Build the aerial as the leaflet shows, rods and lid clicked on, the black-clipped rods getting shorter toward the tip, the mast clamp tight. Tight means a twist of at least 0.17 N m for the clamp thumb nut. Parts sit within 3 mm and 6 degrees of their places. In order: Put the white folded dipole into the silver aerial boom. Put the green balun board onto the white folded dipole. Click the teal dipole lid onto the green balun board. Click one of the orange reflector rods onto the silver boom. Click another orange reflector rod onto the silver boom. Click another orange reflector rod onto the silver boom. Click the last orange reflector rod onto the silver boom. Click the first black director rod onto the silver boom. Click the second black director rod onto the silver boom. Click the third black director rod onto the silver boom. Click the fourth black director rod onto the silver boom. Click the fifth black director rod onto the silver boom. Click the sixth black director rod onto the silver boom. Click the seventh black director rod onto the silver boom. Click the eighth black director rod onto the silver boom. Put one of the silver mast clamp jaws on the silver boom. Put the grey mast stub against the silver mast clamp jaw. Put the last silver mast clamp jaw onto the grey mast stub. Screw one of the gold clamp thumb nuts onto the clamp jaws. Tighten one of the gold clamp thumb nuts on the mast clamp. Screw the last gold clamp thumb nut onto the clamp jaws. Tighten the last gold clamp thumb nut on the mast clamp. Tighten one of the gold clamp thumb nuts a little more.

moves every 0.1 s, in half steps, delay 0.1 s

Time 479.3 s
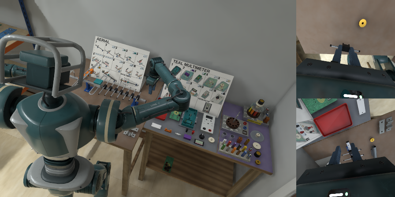C544 R538722483501600499453500412032e560665413 L403747461500600498584499446023e328679456

B493501427
B493500424
B493500422
B493501422
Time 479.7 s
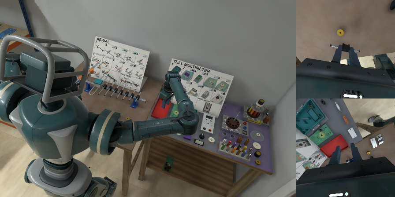C544 R558722454500600499434500424032e564665381 L422747462500600498570499429023e347679473

B493501424
B494501427
B494500432
B495500438
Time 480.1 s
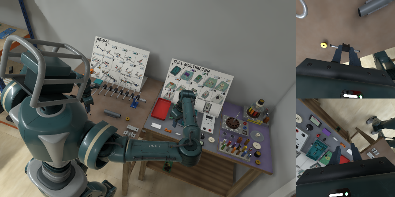C544 R571722420500600499419500441032e561665347 L441747459499600499552499415023e371679487

B495500446
B496501455
B497501465
B498500476
